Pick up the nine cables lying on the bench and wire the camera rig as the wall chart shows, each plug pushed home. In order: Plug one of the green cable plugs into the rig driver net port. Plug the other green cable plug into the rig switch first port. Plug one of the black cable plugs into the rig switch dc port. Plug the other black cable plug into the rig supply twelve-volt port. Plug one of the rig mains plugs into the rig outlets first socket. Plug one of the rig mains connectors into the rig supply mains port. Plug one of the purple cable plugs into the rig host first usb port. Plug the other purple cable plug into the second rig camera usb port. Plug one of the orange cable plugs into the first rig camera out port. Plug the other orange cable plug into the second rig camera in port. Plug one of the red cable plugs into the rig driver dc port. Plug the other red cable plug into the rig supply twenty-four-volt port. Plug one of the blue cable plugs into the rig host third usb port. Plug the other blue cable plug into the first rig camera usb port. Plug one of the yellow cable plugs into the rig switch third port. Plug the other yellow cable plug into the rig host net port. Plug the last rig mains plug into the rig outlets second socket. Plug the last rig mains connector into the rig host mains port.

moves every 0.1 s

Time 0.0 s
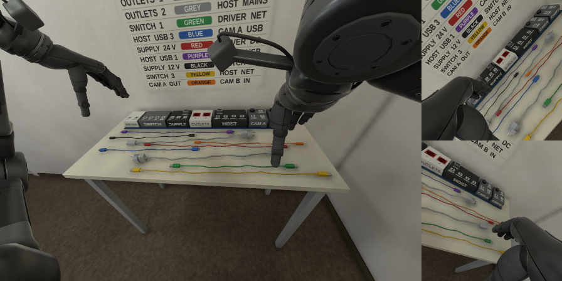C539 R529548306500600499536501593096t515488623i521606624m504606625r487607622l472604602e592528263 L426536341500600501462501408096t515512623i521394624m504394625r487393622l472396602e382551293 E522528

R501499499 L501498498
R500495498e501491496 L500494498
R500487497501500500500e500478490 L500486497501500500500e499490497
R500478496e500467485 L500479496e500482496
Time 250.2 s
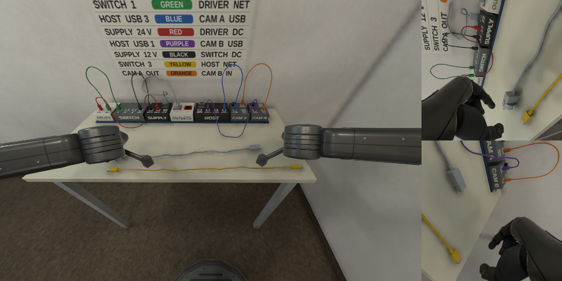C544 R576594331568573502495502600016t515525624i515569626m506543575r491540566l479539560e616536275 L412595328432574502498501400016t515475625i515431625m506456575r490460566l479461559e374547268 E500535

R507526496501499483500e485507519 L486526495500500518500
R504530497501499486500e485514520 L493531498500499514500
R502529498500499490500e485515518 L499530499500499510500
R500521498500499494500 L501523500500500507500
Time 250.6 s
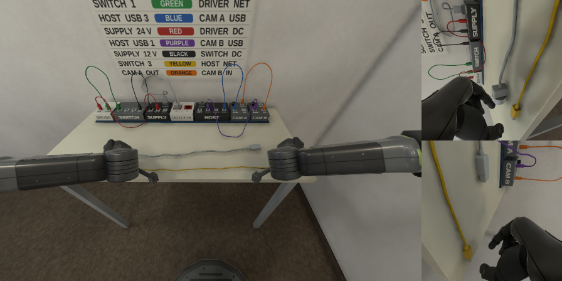C544 R578604330580560504494502600016t515525624i515569626m506543575r491540566l479539560e610540281 L409605327421561501499500400016t515475625i515431625m506456575r490460566l479461559e378551272 E500535

R500510498 L501511499
hold
hold
hold
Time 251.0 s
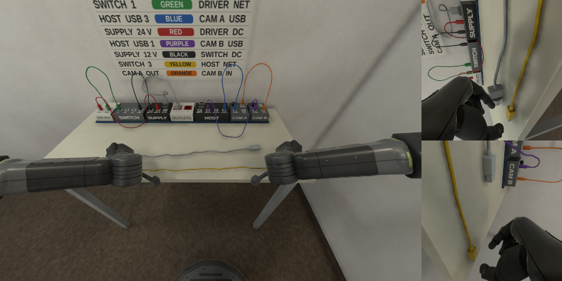C544 R578606330581559504493502600016t515525624i515569626m506543575r491540566l479539560e609542283 L409607327419559501499500400016t515475625i515431625m506456575r490460566l479461559e379553274 E500535

L500499500
hold
hold
R501499500 L501499500
hold
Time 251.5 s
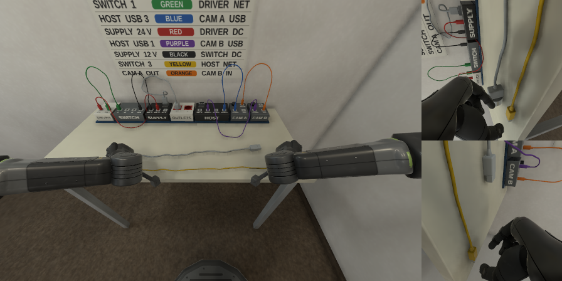C544 R578606330580559504493502600016t515525624i515569626m506543575r491540566l479539560e609542283 L409607327419559501499500400016t515475625i515431625m506456575r490460566l479461559e379553274 E500535

hold
R501499499
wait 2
R501503499500501499500 L500502500
R502507500501502499500 L499505500500499501500
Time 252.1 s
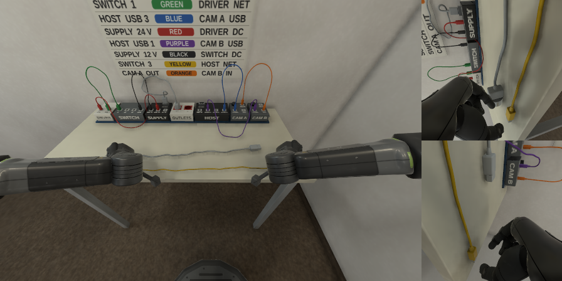C544 R578607330581559504494502600016t515525624i515569626m506543575r491540566l479539560e609542283 L409608327419559501499500400016t515475625i515431625m506456575r490460566l479461559e379553274 E500535

R503511501 L498510501
R503513501501502500500 L498512501500499500500
R502513500 L499513500500499500500
R500513499 L501512499e504503505
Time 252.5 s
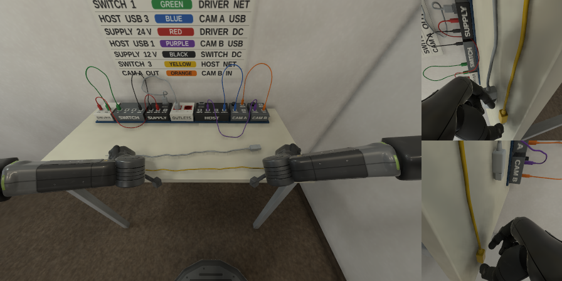C544 R579612331581558502496501600016t515525624i515569626m506543575r491540566l479539560e608545284 L409612328419559500500500400016t515475625i515431625m506456575r490460566l479461559e380555275 E500535

R500509499 L501509500
R501506499 L500505501
R502502500 L500502500
hold
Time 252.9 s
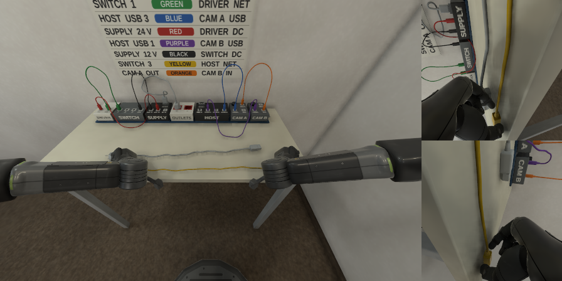C544 R579614331581558502496501600016t514525624i515569625m506543575r491540566l479539560e608547285 L409615328419559500500500400016t515475625i515431625m506456575r490460566l479461559e381556276 E500535

hold
hold
Rt501505500i500495500 Lt501494500i500505500
hold
Ri500494500 Li500506500
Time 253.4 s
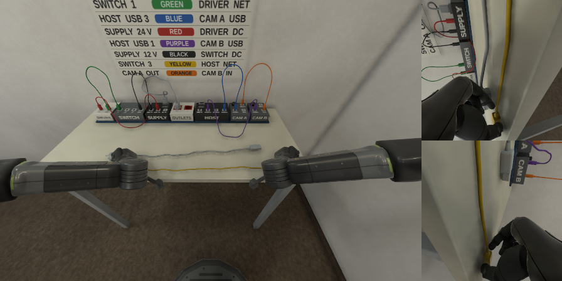C544 R580615331581558503496501600012t514527624i515567626m506543574r491540566l479539560e608547285 L409615328419559500500500400012t514472625i515433626m506456575r490460566l479461559e381556277 E500535

Rt501505500i501493500 Lt501495500i501506500
Ri501493499 Lt501495500i501507500
Rt501504500i501492499 Lt501495500i501507500
Rt501504500i501491499 Lt500495499i501508499
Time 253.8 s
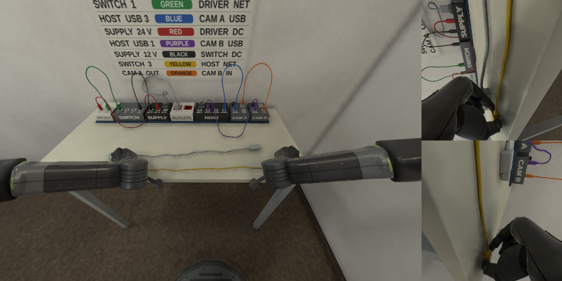C544 R580614331581558503496500600006t514531624i515562626m506543575r491540566l479539560e608547285 L409615328419558500500500400005t515467625i515438626m506456575r490460566l479461559e381556277 E500535

Rt501504500 Lt500494500i501509499
Rt501505500i501492499 Lt500495499i501508498m500500499r500500499
Rt501503499i501493498m500500499 Lt501491497i502512496m500500497r500500497l500499498
Rt501508497i502488496m500500497r499500498l500500498 Lt502486495i503516494l501500497
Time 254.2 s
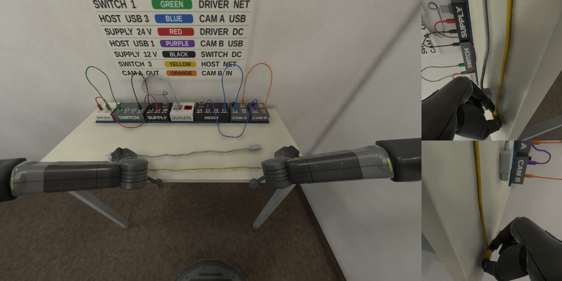C544 R580614331581558503496500600003t514533625i515560627m506543574r491540566l479539560e608547285 L409615328419559500500500400003t515466625i515440627m506456574r490460565l479461559e381556277 E500535

Rt502513495i503484494r500500497l501500497 Lt502486495m500500497r500500497l501499497
Rm500500497 Lt502485495i503517494m500500497r500500497l501499497
Ri503484494m500500497r500500497l501501497 Lm500500497r500500497
Rm500500497r500500497 Lm500500497r500500497l500500498
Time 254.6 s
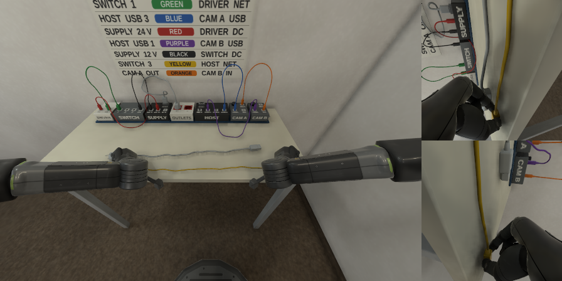C544 R580614331581558503496500600002t515534624i516559626m506544570r490540562l479540556e608547285 L409615328419558500500500400002t515465624i515440626m506456569r490460561l479460555e381556276 E500535

Rm500500497l500500498 Lm500500497r500500497l500500498
Rm500500497r500500497l500500498
R500499498 L500498498m500500497r500499497l500499498
R500497498m500500497r500501497l500501498 L499495498
R499491498499500501500e499493499 L500490498500500499500
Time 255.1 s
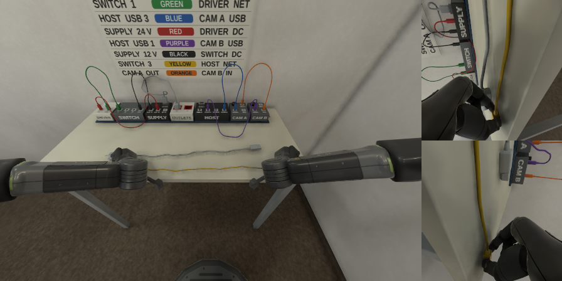C544 R580614331581558503496501600002t515534624i516558626m507544567r491540558l479540553e608546285 L409615328419559500500500400002t515465624i516441626m506455566r490459557l479459552e380556276 E500535

R498483499t501511497i502487496m500500497l500501498 L501484499t501490497i502512496m500500497r500499499l500499499
R497477500500500505500t501507498i501491497r499501499 L503479499500500495500t501493498i501509497m500500498r499498499
R497476500500500510500t501506499i501493498m500501499r499502500 L503476499500500490500m500500499r499499500
R497474500500500515500m500501501l500500501 L504473500500500485500m500500501r500499501l500501501
